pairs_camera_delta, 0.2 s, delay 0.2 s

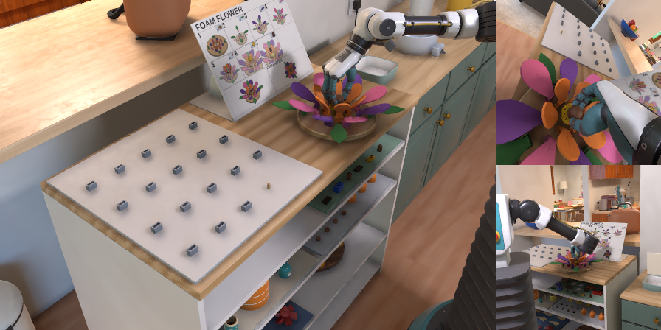R 258 -193 1430, 2 80 59, -88 29 -37, 23, tips 14 27 124, 24 64 125, 7 65 126, -10 40 58, -21 39 53. Base. Camera 774, -2 -81 -59

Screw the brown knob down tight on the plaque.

position x=-1 y=+0 z=+0 rotation rx=+0.5 ry=+31.8 rz=+23.5 grip=-15 thumb thumb_x=+3 thumb_y=+22 thumb_z=-6 index index_x=-2 index_y=-10 index_z=-3 middle middle_x=-1 middle_y=-12 middle_z=-5 ring ring_x=-1 ring_y=+2 ring_z=-2 little little_x=+0 little_y=+1 little_z=-1 | base forward=+0 left=+0 turn_left=+0.0
